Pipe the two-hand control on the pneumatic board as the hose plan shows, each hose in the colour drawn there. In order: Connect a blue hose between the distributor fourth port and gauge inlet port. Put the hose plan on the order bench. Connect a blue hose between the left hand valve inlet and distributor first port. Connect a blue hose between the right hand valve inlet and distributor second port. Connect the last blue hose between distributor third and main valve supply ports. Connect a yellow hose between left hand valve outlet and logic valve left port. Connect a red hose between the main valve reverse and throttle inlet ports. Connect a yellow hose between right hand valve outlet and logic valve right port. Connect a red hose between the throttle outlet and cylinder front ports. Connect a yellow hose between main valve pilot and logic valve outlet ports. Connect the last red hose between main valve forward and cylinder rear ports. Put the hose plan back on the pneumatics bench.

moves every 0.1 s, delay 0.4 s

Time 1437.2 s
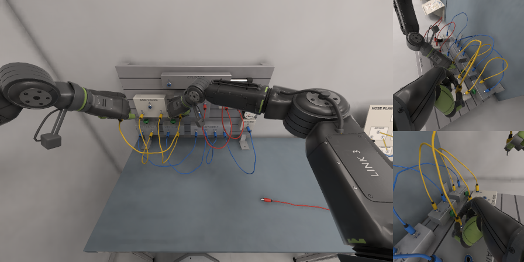C541 R485586378507575565402518491002t519534607i518558608m506545562r490543556l478542550e568538309 L440564344473571565404482479003t517466606i519442608m507455564r490457556l478458551e376540258 E500540

Rt501509495i502491495
R501499496t500501500i500499500
Rt500498500i500502500
Rt500495502i499504500
R501500498t500493499i499509499m500499503r500499502l500499501
Rt499493499m500499506r500498504l500499503
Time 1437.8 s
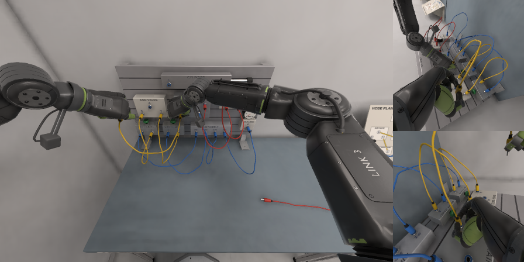C541 R485586378507575565402518491002t518534607i518558608m506545562r490543556l478542550e568538309 L440564344473570565404482479003t517466606i519442608m507455564r490457556l478458551e376540258 E500540

Rt499497499r500499503l501498506
Rt499500500i500501500m500500506r500499506l501499504
Rm500500506r500499505
Rt500501500r500499505l500500502
